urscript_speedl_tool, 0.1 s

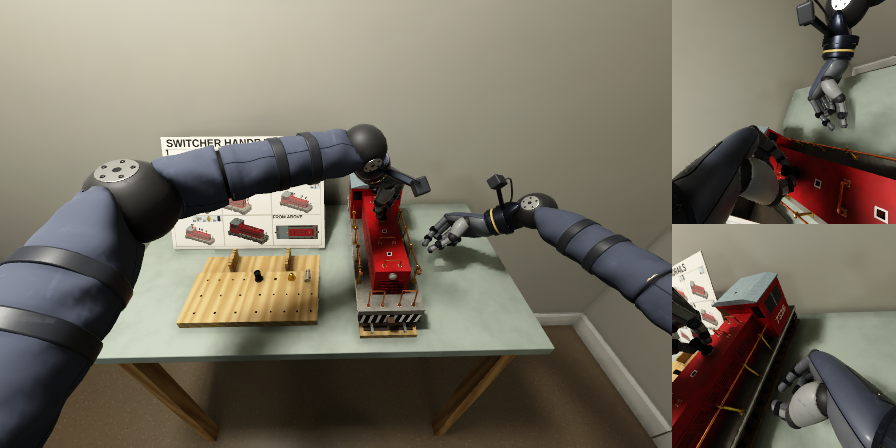R 228 485 485, -74 59 -31, -17 29 94, 4, tips 15 32 125, 16 60 125, 6 43 74, -10 40 66, -21 39 59. L 106 391 501, -9 99 11, -66 2 -75, 3, tips 15 -33 124, 16 -59 125, 7 -44 66, -10 -42 59, -21 -40 53. Base. Camera 1372, 0 65 76, 100 0 0

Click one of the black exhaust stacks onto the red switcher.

speedl(in_tool([0.000, 0.000, 0.000, 0.00, 0.00, 0.00]), a=5) # right
rq_move(243) # right
set_thumb([0.000, 0.000, 0.000]) # right
set_index([0.000, 0.000, 0.000]) # right
set_middle([0.000, 0.000, 0.000]) # right
set_ring([0.000, 0.000, 0.000]) # right
set_little([0.000, 0.000, 0.000]) # right
speedl(in_tool([0.002, -0.001, 0.011, 0.00, 0.00, 0.00]), a=5) # left
rq_move(255) # left
set_thumb([0.000, 0.000, 0.000]) # left
set_index([0.000, 0.000, 0.000]) # left
set_middle([0.000, 0.000, 0.000]) # left
set_ring([0.000, 0.000, 0.000]) # left
set_little([0.000, 0.000, 0.000]) # left
set_base([0.000, 0.000, 0.00])
